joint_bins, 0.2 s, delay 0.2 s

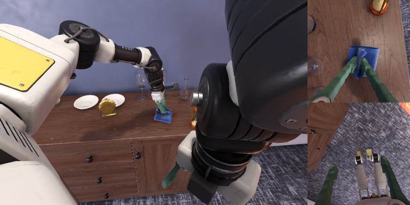R joints 153 -7 -89 112 -75 27 -147, 349 66 1057, 0 0 -100, 0 -100 0, 124. L joints -49 141 53 66 -48 18 59, 743 433 848, 23 -12 -97, -89 -43 -16, 7. Torso joints 390. Camera 204 56 1394, 61 51 -60, 64 -77 0

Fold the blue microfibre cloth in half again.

128 128 128 128 128 128 128 255 128 128 128 127 128 128 128 0 128
